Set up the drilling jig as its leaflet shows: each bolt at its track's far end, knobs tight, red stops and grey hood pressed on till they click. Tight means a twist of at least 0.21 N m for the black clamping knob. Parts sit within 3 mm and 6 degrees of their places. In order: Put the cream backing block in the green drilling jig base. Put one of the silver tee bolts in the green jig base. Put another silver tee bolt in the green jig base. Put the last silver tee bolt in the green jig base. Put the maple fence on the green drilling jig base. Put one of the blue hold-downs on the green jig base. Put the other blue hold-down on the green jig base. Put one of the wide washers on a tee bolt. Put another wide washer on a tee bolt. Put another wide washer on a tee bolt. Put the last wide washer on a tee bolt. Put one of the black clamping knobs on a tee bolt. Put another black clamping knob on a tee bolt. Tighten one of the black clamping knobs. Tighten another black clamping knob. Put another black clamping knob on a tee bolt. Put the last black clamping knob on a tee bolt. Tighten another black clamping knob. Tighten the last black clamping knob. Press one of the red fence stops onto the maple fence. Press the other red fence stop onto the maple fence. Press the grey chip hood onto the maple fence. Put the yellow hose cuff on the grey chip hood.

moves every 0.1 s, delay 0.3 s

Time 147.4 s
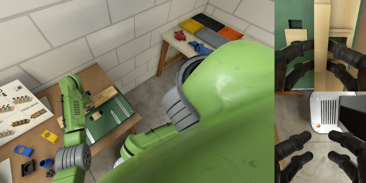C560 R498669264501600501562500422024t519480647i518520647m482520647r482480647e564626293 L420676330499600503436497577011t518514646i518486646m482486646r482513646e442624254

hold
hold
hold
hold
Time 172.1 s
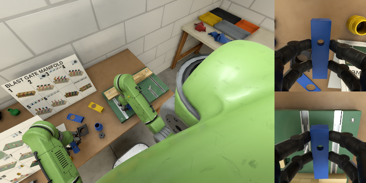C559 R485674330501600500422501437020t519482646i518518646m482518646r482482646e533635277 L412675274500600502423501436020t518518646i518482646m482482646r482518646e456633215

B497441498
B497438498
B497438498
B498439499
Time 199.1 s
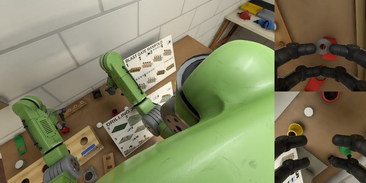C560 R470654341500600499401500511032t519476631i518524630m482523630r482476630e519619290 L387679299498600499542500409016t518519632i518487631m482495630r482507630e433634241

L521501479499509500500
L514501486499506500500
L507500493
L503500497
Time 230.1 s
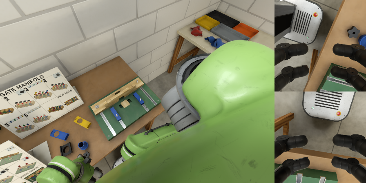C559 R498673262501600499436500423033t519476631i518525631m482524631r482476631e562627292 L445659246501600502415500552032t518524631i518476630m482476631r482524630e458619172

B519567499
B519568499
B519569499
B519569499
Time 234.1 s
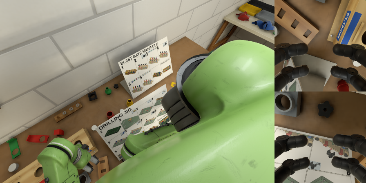C559 R498673262501600499436500423033t519476631i518525631m482524631r482476631e565627293 L437663261502600501418501557032t518524631i518476630m482476631r482524630e460623191

L472509552501505501500e481502550
L471509553502505501500e480501551
L471511554502505501500
L472512556502505501500
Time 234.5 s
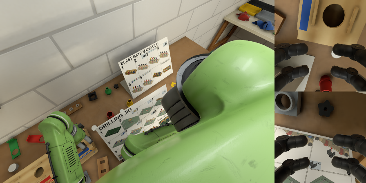C560 R498673262501600499436500423033t519476631i518525631m482524631r482476631e565627293 L425668283502600500423502563032t518524631i518476630m482476631r482524630e453626214

L473513556502506501500
L473512555502506501500
L474512553502505501500
L474513552502505501500
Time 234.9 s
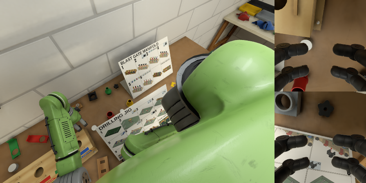C560 R498672262501600499436500423033t519476631i518525631m482524631r482476631e565627293 L411673309502600500428502570032t518524631i518476630m482476631r482524630e441625242

L474514551502505500500
L475515548502505500500
L483523532
L493531515
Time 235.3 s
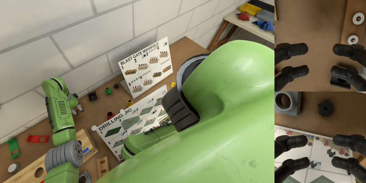C560 R498672262501600499436500423033t519476631i518525631m482524631r482476631e565627293 L400679331502600499434502575032t518524631i518476630m482476631r482524630e431617264

L499530503
L498520502502501501500
L498512501r500503501
L498506501
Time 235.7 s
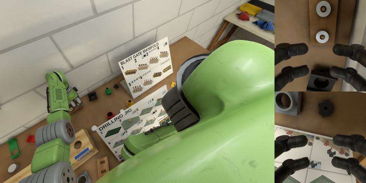C560 R498673262501600499436500423033t519476631i518525631m482524631r482476631e565627292 L394688342503600499437502577031t518523631i518476630m482476631r482522630e426612273

Lr500503500
Lt500501499r500503500
hold
L499500501
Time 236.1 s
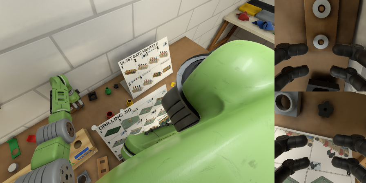C559 R498673262501600499436500423033t519476631i518525631m482524631r482476631e565627293 L393693343501600502438499578031t518523631i518476630m482476631r482523631e426613274

L499501501t500502500r500503500
L498505501498501499500r500503500
L498510501498503498500
L498510501t500502501r500503500
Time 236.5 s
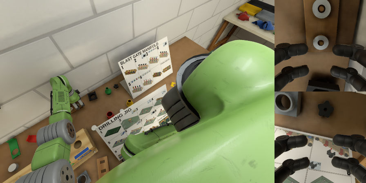C559 R498672262501600499436500423033t519476631i518525631m482524631r482476631e565627293 L393694343501600502438499578031t518523630i518476630m482476631r482523631e426613274

L498508501
hold
hold
Lr500501500
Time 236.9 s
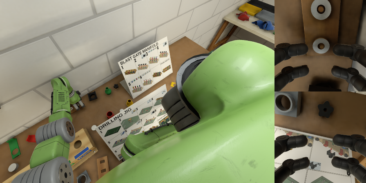C559 R498673262501600499436500423033t519476631i518525631m482524631r482476631e565627293 L393697343501600502439499580032t518524631i518476630m482476631r482525631e425613275

hold
Lt500498500i500502500m500503500r500498500
Lt500495500i500505500m500505500r500495500
Lm500505500r500495500
Lt500497500i500505500m500505500r500495500
L500500500t500498500i500505500m500505500r500495500
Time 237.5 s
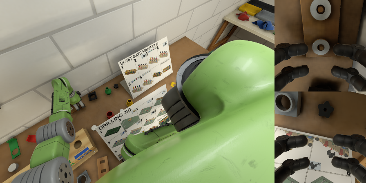C559 R498672262501600499436500423033t519476631i518525631m482524631r482476631e565627293 L393697343501600502440499580029t518522631i518477630m482477631r482523630e425612275

Lt500498500i500505500m500505500r500495500
Lt500498500i500502500m500505500r500495500
L500499499t500503500i500499500m500505500r500495500
L500494499m500505500r500495500
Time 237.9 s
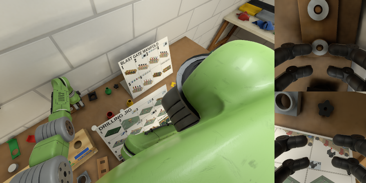C560 R498672262501600499436500423033t519476631i518525631m482524631r482476631e565627293 L393698343502600501439500580019t518517631i518482630m482483631r482517630e425612275

L500487499m500505500r500495500
L499476500m500505500r500495500
L500467498m500505500r500495500
L505462488500498500500t500498500i500502499m500501499r500499499
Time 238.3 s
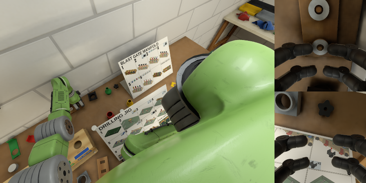C560 R498672262501600499436500423033t519476631i518525631m482524631r482476631e565627292 L393696342502600500439501580019t518517630i518482631m482489631r482511631e425612274

L513464475499496500500t500495499i500506498m500504498r500497498
L523475458498493500500t500494498i500507498m500505497r500496497
L529486447499491499500t500496498r500495497
L532492441499490499500t500496501i500502502m500502501r500497501
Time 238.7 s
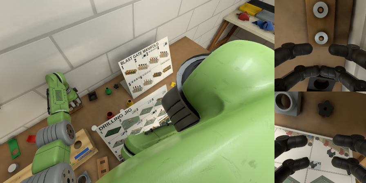C560 R498672262501600499436500423033t519476631i518525631m482524631r482476631e565627292 L395683339502600501438500578018t518517631i518483630m482493631r482507630e429616266

L532493441499491499500t500496502i500503502
L532493441498491499500t500496501i500503501m500502500
L532492440498490499500t500496500i500505500
L532491440498489499500t500496500i500505500
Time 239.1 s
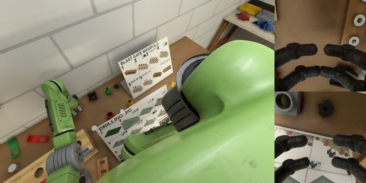C560 R498672262501600499436500423033t519476631i518525631m482524631r482476631e565627293 L406676318501600502428499570006t518510630i518488630m482494631r482506631e440626245

L532491440498490499500t500499500i500502500
L532491441498490499500t500499499i500503498m500506497r500494497
L531492442499490499500t500497497i500505496m500508495r500492495
L530494442499490499500t500497498
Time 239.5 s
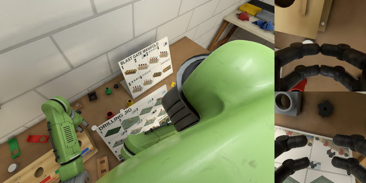C560 R498673262501600499436500423033t519476631i518525631m482524631r482476631e565627293 L419673294501600502419500559000t518506631i518493631m482493632r482506632e450628221

L530495442498490499500
L529495443498491499500i500504498r500493496
L528494447499491499500
Re500499500 L523494457499493499500e505493454
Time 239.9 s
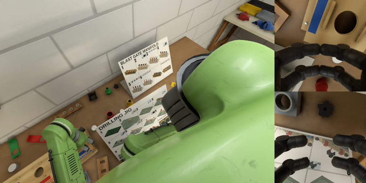C559 R498672262501600499436500423033t519476631i518525631m482524631r482476631e565627293 L430670273501600503412500548000t518506630i518493630m482494631r482505631e457627203

L518495468499495499500
L511497479498496499500
L507499488
L503500495
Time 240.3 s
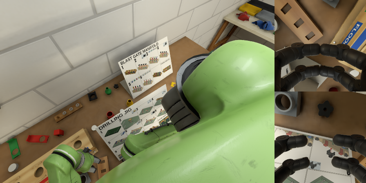C559 R498672262501600499436500423033t519476631i518525631m482524631r482476631e565626293 L441667253501600503407500537000t518506630i518493630m482494631r482505631e462623181

hold
L500500499500500500500
hold
hold
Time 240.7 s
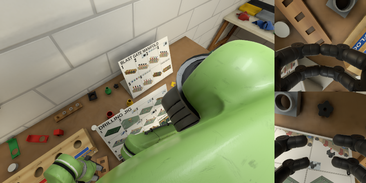C559 R498672262501600499436500423033t519476631i518525631m482524631r482476631e565626293 L445665247502600501406501534000t518506630i518493630m482494631r482505631e461622174

L489502510500497500500m500507496
L478505522501494499500t500503500i500499499m500501498r500499498
L468507534502492499500t500511501i500490501m500490499r500510499
L462508542502490500500t500517501i500484501m500483499r500517499
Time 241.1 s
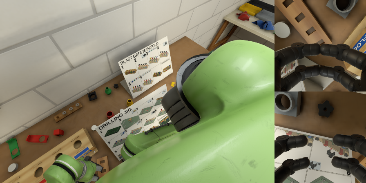C559 R498672262501600499436500423033t519476631i518525631m482524631r482476631e565626293 L445665246502600502406501534000t518506630i518493630m482494631r482505631e462621174

L458508547502489500500t500514501i500485501m500484500r500517500
L456507548503489500500
L457506547503489501500
L458507547503488501500
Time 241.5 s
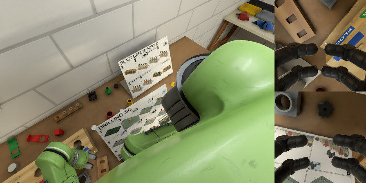C559 R498672262501600499436500423033t519476631i518525631m482524631r482476631e565626293 L430669261503600504402502521021t518519631i518483631m482483630r482517630e462629197

L457507548503488501500
L456507548503488501500
L456507547503488501500
L457508545504489501500
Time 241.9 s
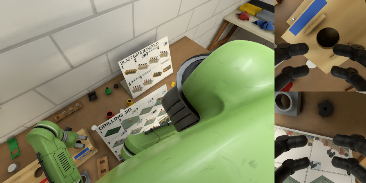C559 R498672262501600499436500423033t519476631i518525631m482524631r482476631e565626293 L415672278503600507400502507031t518524631i518476631m482476631r482524630e454632214

L458507545504489501500
L459507545504488502500
L459506546504488502500
L461506545504489502500
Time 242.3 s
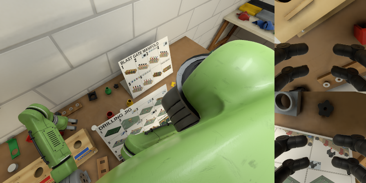C560 R498672262501600499436500423033t519476631i518525631m482524631r482476631e565626293 L396675298502600510401502490032t518524631i518476631m482476631r482524630e440633233

L466509539503490502500
L474513532503492501500
L485515519503495501500
L496515507
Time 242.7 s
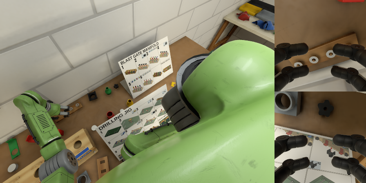C560 R498672262501600499436500423033t519476631i518525631m482524631r482476631e565626293 L378679316499599513403502474032t518524631i518476631m482476631r482524630e426628250

L501511501
hold
hold
hold
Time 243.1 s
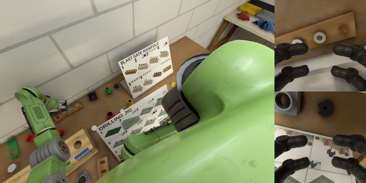C560 R498672262501600499436500423033t519476631i518525631m482524631r482476631e566626292 L370685325497599515406502467032t518524631i518476631m482476631r482524630e421623256

L501501500
hold
L500501500
L500507502500500501500
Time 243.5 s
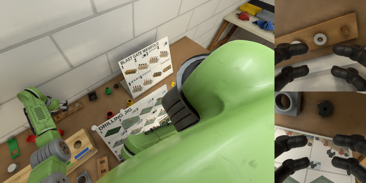C560 R498672262501600499436500423033t519476631i518525631m482524631r482476631e565626293 L370686326497599516406502467032t518524631i518476631m482476631r482524630e421624257

L500515505
L500519505499500501500
L500519503
L501514501
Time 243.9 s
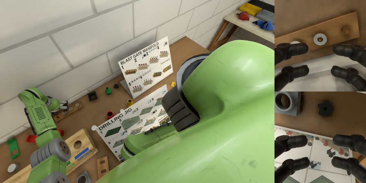C560 R498672262501600499436500423033t519476631i518525631m482524631r482476631e565626293 L370689327496599515406501467032t518524631i518476631m482476631r482524630e420623258

L501509500
hold
hold
hold
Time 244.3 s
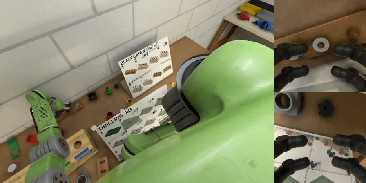C560 R498672262501600499436500423033t519476631i518525631m482524631r482476631e566626293 L370696328496599514406501467032t518524631i518476631m482476631r482524630e420623259

hold
hold
hold
L501499498
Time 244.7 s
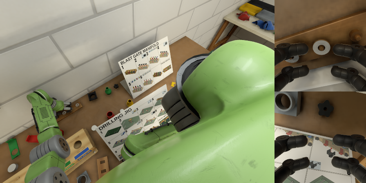C560 R498672262501600499436500423033t519476631i518525631m482524631r482476631e565626293 L370697328495599515406500467032t518524631i518476631m482476631r482524630e420623260

L501498498
hold
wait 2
Lt500492499i500505500m500505500r500495500
hold
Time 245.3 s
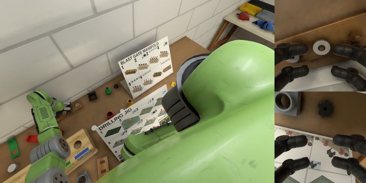C560 R498672262501600499436500423033t519476631i518525631m482524631r482476631e565626293 L370696328495599515406501467032t518524631i518476631m482476631r482524630e420623259

Lt500494500i500505500m500505500r500495500
Lt500501500i500505500m500505500r500495500
Lt500504500i500505500m500505500r500495500
Li500505500m500505500r500495500
Li500505500m500505500r500495500
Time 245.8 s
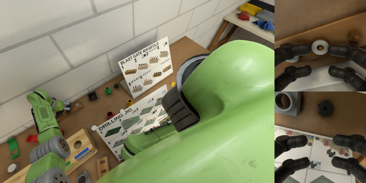C560 R498672262501600499436500423033t519476631i518525631m482524631r482476631e565626293 L370696328495599515406500467020t518517630i518481631m482480631r482520630e420623259

Li500499500m500505500r500495500
Li500499500m500505500r500495500
Li500498500m500505500r500495500
Lm500505500r500495500
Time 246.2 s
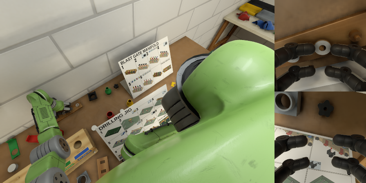C560 R498672262501600499436500423033t519476631i518525631m482524631r482476631e565626293 L370696328495599515406500467018t518521631i518486631m482487631r482513630e420623259

Lm500505500r500495500
L500495499t500496499i500502499m500501499r500499499
L500489499t500493498i500506497m500504497r500496497
L500479499t500494501i500504500m500503500r500497500
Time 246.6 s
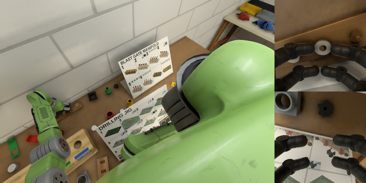C560 R498672262501600499436500423033t519476631i518525631m482524631r482476631e565626293 L370696328495599515406500467020t518521630i518485631m482493631r482508631e420623259

L501472498t500494501i500504501
L507469488t500495501i500503501
L517472476498501499500t500495500i500505500
L527481463497501499500t500495500i500505500
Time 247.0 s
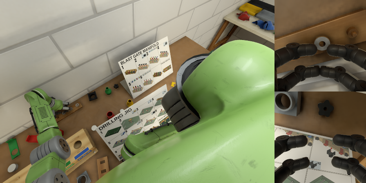C560 R498672262501600499436500423033t519476631i518525631m482524631r482476631e565626293 L370690328495599515406500467009t518514630i518489630m482494631r482507631e420623258

L533489455496500499500t500495500i500505500
L537496450496500498500t500498500i500501500m500503498
L538498450496500498500t500498499i500503498m500506497r500494497
L537499449495500498500t500497497i500506496m500508495r500492495
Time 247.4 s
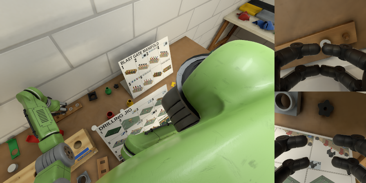C560 R498672262501600499436500423033t519476631i518525631m482524631r482476631e566626293 L377681319495599514405500467000t518509631i518493630m482494632r482507632e426628251

L536498449495500498500
L535497451495500498500
L533497454496500498500
L528498460496500498500
